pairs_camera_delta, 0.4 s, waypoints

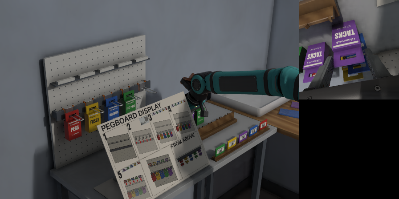R 138 80 1715, -34 65 68, -74 26 -62, 59. Camera 1672, 0 -92 -40

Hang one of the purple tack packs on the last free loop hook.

position x=+0 y=-14 z=-6 grip=-14
